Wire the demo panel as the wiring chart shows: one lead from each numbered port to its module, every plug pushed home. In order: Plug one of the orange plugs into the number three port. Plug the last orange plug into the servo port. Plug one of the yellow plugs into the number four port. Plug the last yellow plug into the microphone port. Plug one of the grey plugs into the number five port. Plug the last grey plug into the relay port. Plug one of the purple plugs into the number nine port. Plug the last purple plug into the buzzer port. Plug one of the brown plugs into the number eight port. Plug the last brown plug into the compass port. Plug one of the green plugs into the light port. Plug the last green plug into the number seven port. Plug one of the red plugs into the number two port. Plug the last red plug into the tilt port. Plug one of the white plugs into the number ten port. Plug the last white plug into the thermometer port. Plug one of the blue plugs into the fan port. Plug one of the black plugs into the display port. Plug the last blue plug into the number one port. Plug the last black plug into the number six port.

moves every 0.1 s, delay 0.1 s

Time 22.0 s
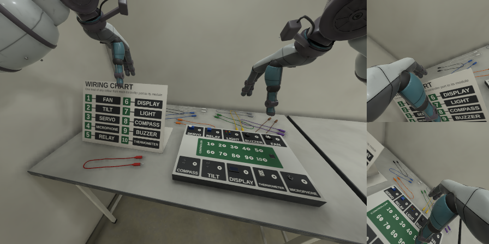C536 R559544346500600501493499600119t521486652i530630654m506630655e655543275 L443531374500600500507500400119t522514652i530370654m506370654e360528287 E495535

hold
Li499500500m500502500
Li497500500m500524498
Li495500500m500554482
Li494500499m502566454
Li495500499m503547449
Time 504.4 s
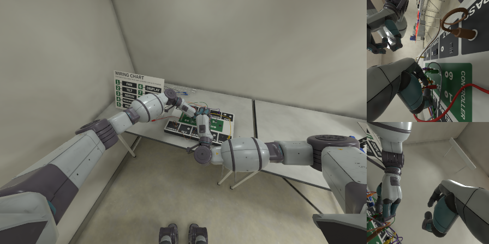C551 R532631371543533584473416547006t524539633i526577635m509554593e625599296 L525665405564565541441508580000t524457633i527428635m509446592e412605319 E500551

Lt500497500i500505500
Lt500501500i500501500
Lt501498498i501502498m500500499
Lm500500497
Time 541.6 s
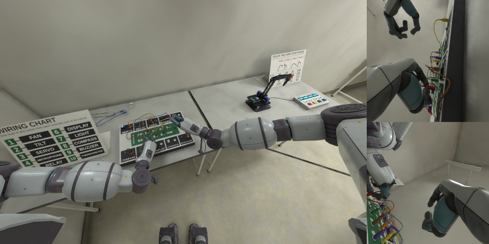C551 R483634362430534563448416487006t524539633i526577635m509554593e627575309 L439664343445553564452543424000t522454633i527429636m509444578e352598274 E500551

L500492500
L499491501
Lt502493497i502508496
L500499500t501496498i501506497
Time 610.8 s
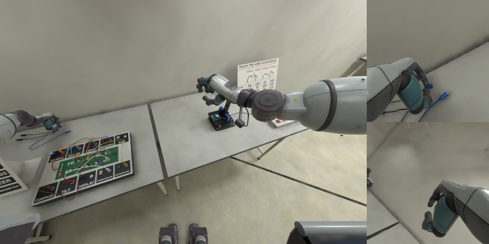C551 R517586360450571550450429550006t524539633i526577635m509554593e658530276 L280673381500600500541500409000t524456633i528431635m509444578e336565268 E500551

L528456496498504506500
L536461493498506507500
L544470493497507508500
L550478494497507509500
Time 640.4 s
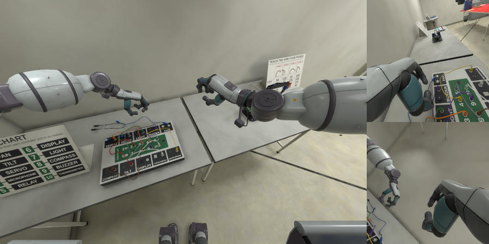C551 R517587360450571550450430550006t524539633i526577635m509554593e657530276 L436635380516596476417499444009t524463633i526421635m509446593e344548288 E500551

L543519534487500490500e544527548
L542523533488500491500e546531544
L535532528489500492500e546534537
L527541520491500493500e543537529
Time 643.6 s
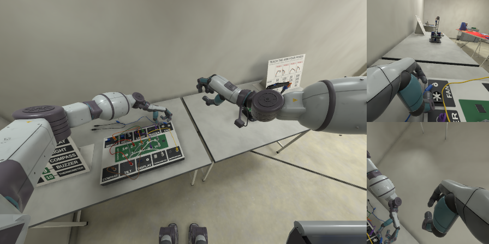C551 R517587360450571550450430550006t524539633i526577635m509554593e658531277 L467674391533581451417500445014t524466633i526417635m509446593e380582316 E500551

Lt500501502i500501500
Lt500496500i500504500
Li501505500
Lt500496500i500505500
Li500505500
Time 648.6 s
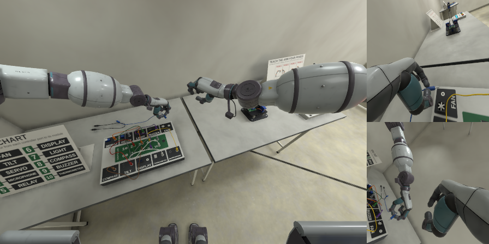C551 R510599373458579545429440538006t524539633i526577635m509554593e647527293 L467653390509599495434502425000t524458633i528433636m509444578e367539316 E500551

R496507507502496497500 L502494498508494510500t501490496
R495507509502495496500 L503493498510492512500t501491497i501509495
R494510510502494496500 L506495497511491514500t502492497
R494509511503493496500 L507496497511491514500t502491496i502510494
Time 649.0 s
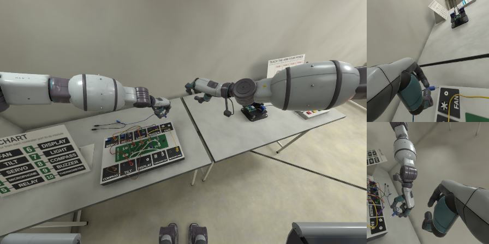C551 R509602377459580545424443532006t524539633i526577635m509554593e645528296 L467651390494600507441502419000t524458633i527433636m509444578e366544314 E500551

R495509510503493497500 L508496496510491515500t502490495i502511493
R496509510503494498500 L508498495510491515500t502489495
R496509509502494498500 L508500495509492516500e526505521
R495508509503493498500 L508501494509491516500e531504523
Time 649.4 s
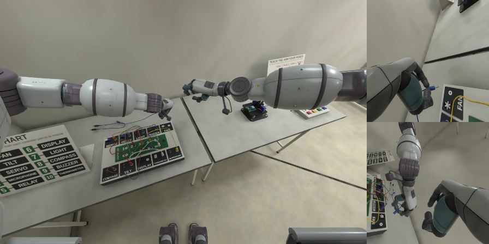C551 R506606381458580544419446522006t524539633i526577635m509554593e643535299 L469649389474595519451504413000t524458633i527433636m509444578e370549318 E500551

R495509509503493499500 L507503495508491516500e536505524
R496510510503494500500 L506506496507491517500
R496509509503494500500 L506509497507491517500
R496509509503493500500e496545497 L505510497506491517500
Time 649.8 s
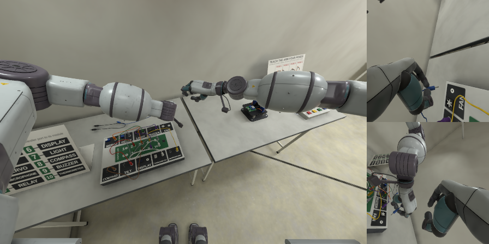C551 R504609385456579543416446512006t524539633i526577635m509554593e643549300 L471650388452584524462505408000t524458633i527433636m509444578e383551326 E500551

R496509509503493501500 L503511497506491518500
R496510509503494501500 L502512498505491518500
R496508510504494502500 L502515498504491517500e547515516
R495508510504494502500 L502517499504491517500
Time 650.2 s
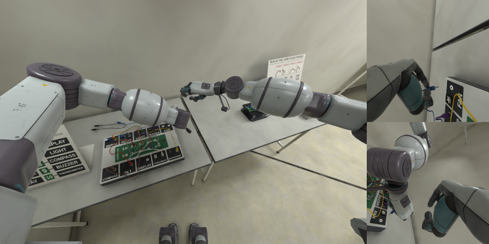C551 R502612388451577542416446502006t524539633i526577635m509554593e640565299 L471653387432569524472506404000t524458633i527433636m509444578e399557334 E500551

R495510509503494503500 L502521499503493512500
R495509509503494503500 L501525498
R495509508503494503500 L499520499t501490495
R494508509503494504500 L499511499499500501500t501493497i502507495
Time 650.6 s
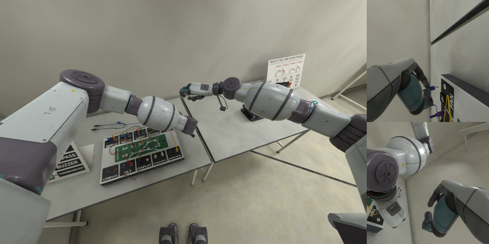C551 R500616392445573541419443491006t524539633i526577635m509554593e635578299 L471661387422559520479506402000t524458633i527433636m509444578e412564337 E500551

R494509509503494505500 Lt501495498i501505497
R496510510503495505500 L500502499
R496510510502495505500
R495510510502495505500 L499501500
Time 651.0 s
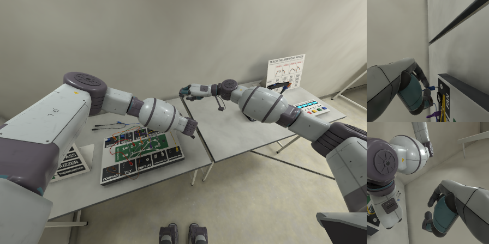C551 R497619396437567538424438482006t524539633i526577635m509554593e629589300 L471663386422559520479505402000t524458633i527433636m509444578e413566337 E500551

R495510510502495505500
R495510510502496506500
R495510510502496506500 L500500500
R495511510502496507500
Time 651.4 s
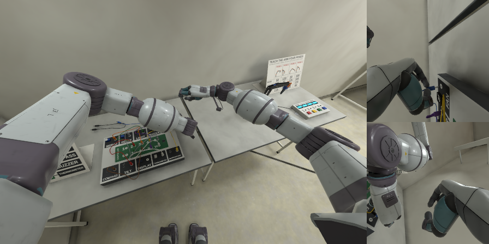C551 R495622400429561535430433476006t524539633i526577635m509554593e621597301 L471663387422559520479505402000t524458633i527433636m509444578e413567337 E500551

R494510511502496507500
R494512511502496508500
R494512512501497508500
R494513512501497508500
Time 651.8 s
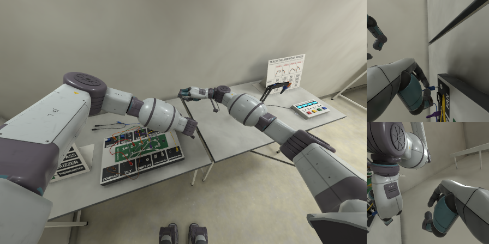C551 R492626404421552532440426469006t524539633i526577635m509554593e612605303 L471663387422559520479505402000t524458633i527433636m509444578e413567337 E500551

R493513513501497508500
R493513514501498508500
R492514516500498508500
R492516517500498509500
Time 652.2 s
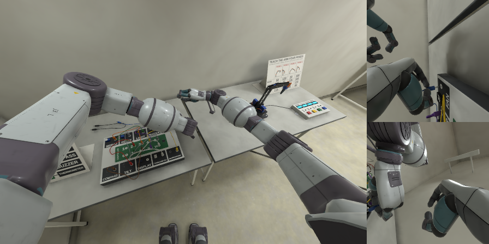C551 R489631409414542529450420466006t524539633i526577635m509554593e600611307 L471663387422559520479505402000t524458633i527433636m509444578e413566337 E500551

R490518518500499507500
R489520519500500504500
R491514516500500502500
R495508509
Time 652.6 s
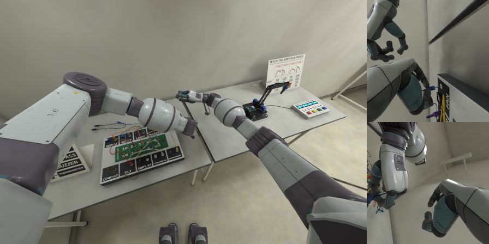C551 R485638417410533527459416465006t524539633i526577635m509554593e583613313 L471663386422559520479505402000t524458633i527433636m509444578e413567337 E500551

hold
hold
R500500500
hold
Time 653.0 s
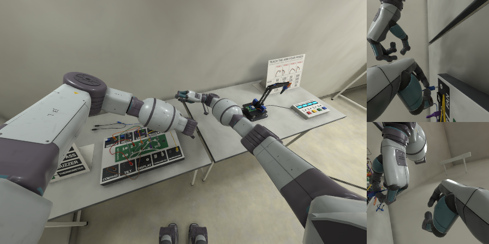C551 R485639418410533527459416465006t524539633i526577635m509554593e578612316 L471663387422559520479505402000t524458633i527433636m509444578e413566337 E500551

hold
hold
hold
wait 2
L500502501
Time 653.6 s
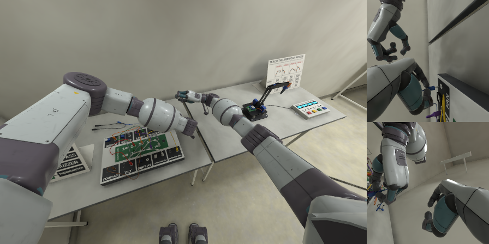C551 R485639418410533527459416466006t524539633i526577635m509554593e578612315 L471663387422559520479505402000t524458633i527433636m509444578e413567337 E500551

L499503501500500501500
L499504500e503500501
L500504500e503500501
L501504500e502501501
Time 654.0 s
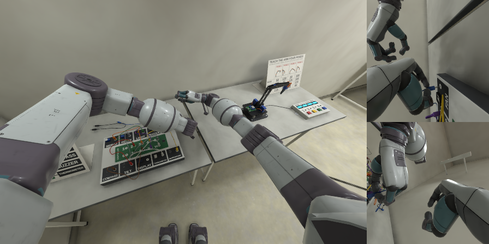C551 R485639418410533527459416466006t524539633i526577635m509554593e578612315 L471664387421558520479505402000t524458633i527433636m509444578e414567337 E500551

L501504500e502502500
L502504499
L503503499
L503503499
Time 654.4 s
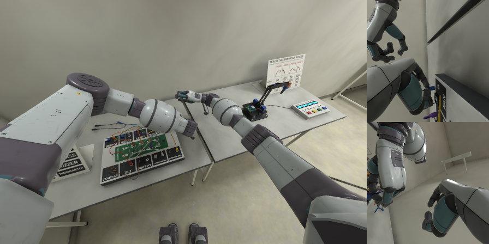C551 R485639418410533527459416466006t524539633i526577635m509554593e578612315 L471666387421558520479505402000t524458633i527433636m509444578e415567337 E500551

Li501506497
L501501500t501494498i501507496
Lt502493497i502508495
Lt502492496i502509494
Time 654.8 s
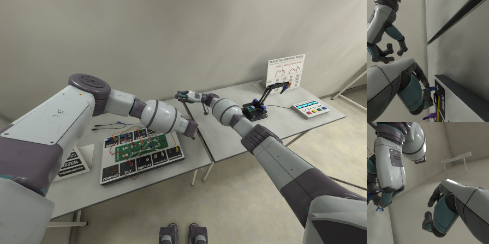C551 R485639418410533527459416466006t524539633i526577635m509554593e578612316 L472666387421558520479505402000t524458633i527433636m509444578e416568337 E500551

Lt502491496i502510494
Lt502490495i502511493
hold
L500501500t502487494i503513492m500500501
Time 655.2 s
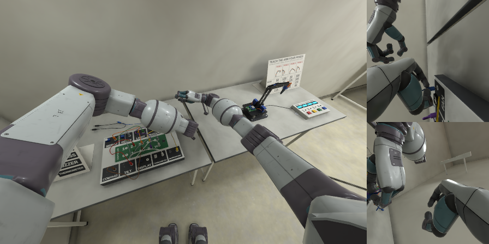C551 R485639418410533527459416466006t524539633i526577635m509554593e578612315 L472666387421558520479505402000t524458633i527433636m509444578e416568337 E500551

L500504499t503482491i504517489
L500506499500500499500i504518488
L500508499t503481491i504519488
L499507500
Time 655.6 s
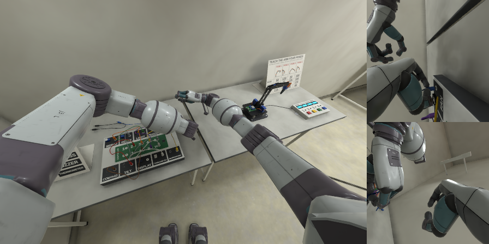C551 R485639418410533527459416466006t524539633i526577635m509554593e578612316 L472667387422559520479506402000t523458633i527433636m509444579e416569337 E500551

L499508499
L499509499
L499510499
R500500501 L499509500
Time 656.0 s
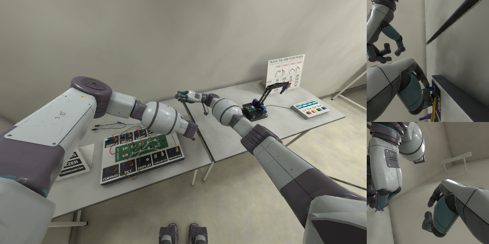C551 R485639418410533527459416466006t524539633i526577635m509554593e578612316 L472669387422559520479506402000t522457633i527432637m509444579e416570337 E500551

L499508500
L498509500
hold
hold
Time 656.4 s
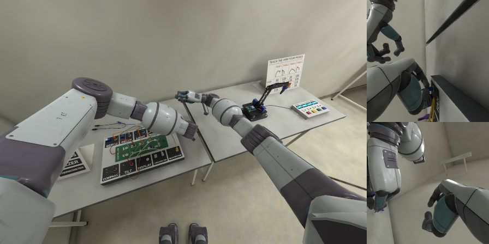C551 R485639418410533527459416466006t524539633i526577635m509554593e578612316 L472670387422559520479506402000t520457633i527432637m509444579e416571337 E500551

L499504500
L500501500
L500500500
hold
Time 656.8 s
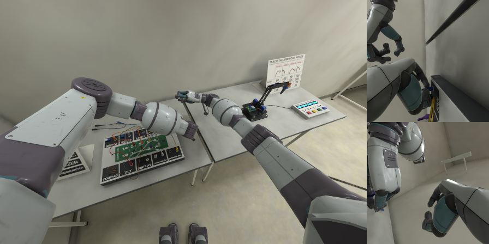C551 R485639418410533527459416466006t524539633i526577635m509554593e578612315 L472670386422559520479506402000t521457633i528432637m509444579e416571336 E500551

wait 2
Lt505485492i503516489m500500499
Lt504489495i502513492m500500498
Lt503493497i501508495
Lt501498499i501503499m500500501
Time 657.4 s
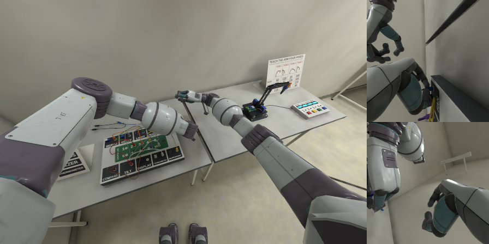C551 R485639418410533527459416466006t524539633i526577635m509554593e578612315 L472670386422559520479506402000t521457633i527433637m509444578e416571336 E500551

Lt500501500i501500500
Li500499500
Lt500501500
Lt500501500i500498500
Lt500503500i500496500
Lt501507501i499491499m500501504
Lt502506500m500500507
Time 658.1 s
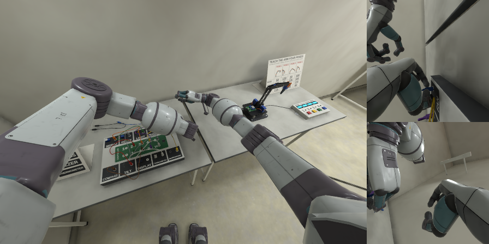C551 R485639418410533527459416466006t524539633i526577635m509554593e578612315 L472670386422559520479506402002t521460633i528430637m509444579e416571336 E500551

Lt502502500m500500507
L501500499t502498499i500499499m500500507
L507495498m500501506e506495503
L513488497t501497500m500501505
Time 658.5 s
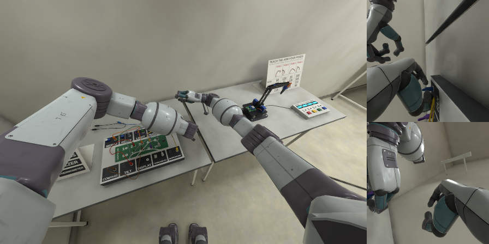C551 R485639418410533527459416466006t524539633i526577635m509554593e578612315 L472670386422559520479506402010t523464633i527423636m509444587e416571336 E500551

L516476497
L514467496
L508456497499500499500e494474504
L499451496499500497500m500500501e483468502
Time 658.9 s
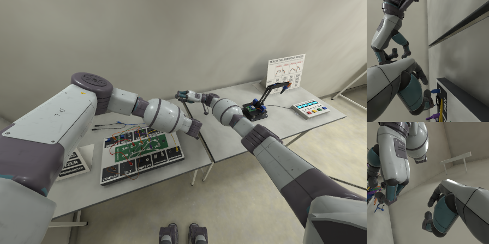C551 R485639418410533527459416466006t524539633i526577635m509554593e578612315 L478661385422559520479506402006t524461633i527423635m509446592e418566338 E500551

L482454491498500495500e464467495
L467465482498501493500e447472487
L455474477497502491500e435476478
L451481475497502489500e430480470
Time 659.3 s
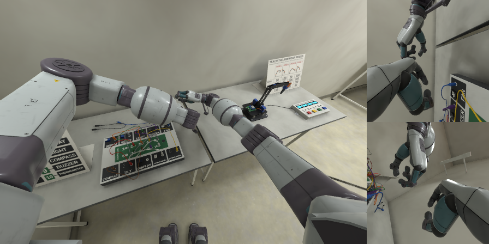C551 R485639418410533527459416466006t524539633i526577635m509554593e578612315 L472643381426565520478505403006t524461633i527423635m509446593e404554336 E500551

L449485475496501488500e427483462
L448488475496501488500e426485455
L448491474495502487500e426487446
L448492474495502486500e428488437
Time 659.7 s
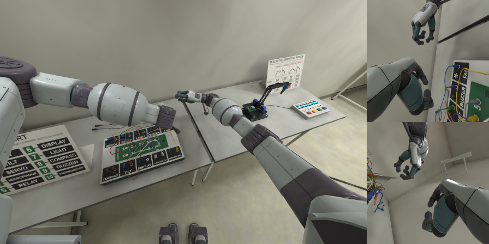C551 R485639418410533527459416466006t524539633i526577635m509554593e578612315 L453637371438576519475505403006t524461633i527423635m509446593e375546322 E500551

L449492474495502486500e431489429
L450493474495502486500e437492423
L450495475495502486500e443494417
L450495476495502486500e450496412
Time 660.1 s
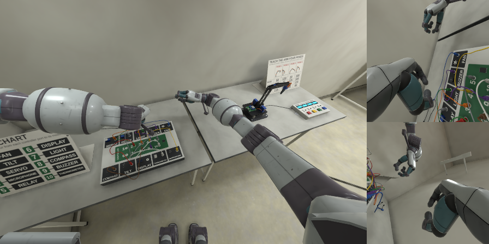C551 R485639418410533527458416466006t524539633i526577635m509554593e578612315 L433634360455588516472503404006t524461633i527423635m509446593e348542294 E500551

L450494476495502486500e458499408
L451495474495502486500e466502407
L450495475495502486500
L449495474495502487500
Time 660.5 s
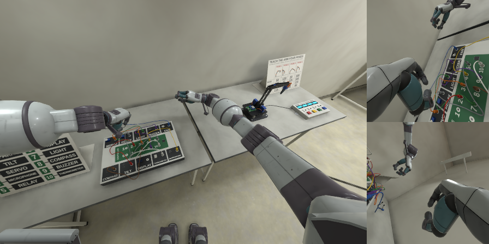C551 R485639418410533527459416466006t524539633i526577635m509554593e578612315 L414632350472596511470502405006t524461633i527423635m509446593e330541258 E500551

L447495474495502488500
L447495474495502488500
L448495475496501489500
L448495475496501491500e505509437
